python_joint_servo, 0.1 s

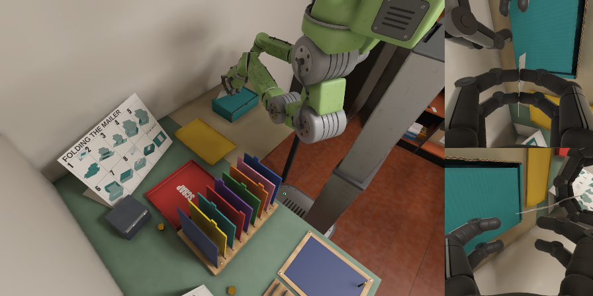R joints 8 18 38 29 82 -107 -66, 604 -80 941, 8 74 -67, 0 67 74, 45, tips 18 -31 130, 18 31 131, -18 30 130, -18 -31 131. L joints -27 -22 75 45 10 -75 40, 577 0 966, 57 -10 -82, -81 14 -58, 0, tips 19 6 130, 18 -6 129, -18 -6 128, -18 6 129. Torso joints 812. Base. Camera -119 757 1680, 46 -47 -76, -72 -70 0
right.servo_j([0.146, 0.313, 0.661, 0.500, 1.435, -1.867, -1.145])
right.gripper.move(0.045)
right.move_thumb(0.018, -0.031, 0.130)
right.move_index(0.018, 0.031, 0.131)
right.move_middle(-0.018, 0.030, 0.130)
right.move_ring(-0.018, -0.031, 0.131)
left.servo_j([-0.469, -0.392, 1.309, 0.782, 0.175, -1.316, 0.696])
left.gripper.move(0.000)
left.move_thumb(0.019, 0.006, 0.130)
left.move_index(0.018, -0.006, 0.129)
left.move_middle(-0.018, -0.006, 0.128)
left.move_ring(-0.018, 0.006, 0.129)
torso.move(0.812)
base.move(0.000, 0.000, 0.000)

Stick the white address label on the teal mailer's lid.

right.servo_j([0.154, 0.334, 0.642, 0.486, 1.439, -1.868, -1.157])
right.gripper.move(0.046)
right.move_index(0.018, 0.031, 0.130)
right.move_middle(-0.018, 0.031, 0.130)
right.move_ring(-0.018, -0.031, 0.130)
left.servo_j([-0.477, -0.371, 1.299, 0.767, 0.168, -1.319, 0.706])
left.move_thumb(0.019, -0.009, 0.121)
left.move_index(0.018, 0.019, 0.102)
left.move_middle(-0.018, 0.019, 0.105)
left.move_ring(-0.018, -0.017, 0.111)
base.move(0.015, -0.034, 0.000)
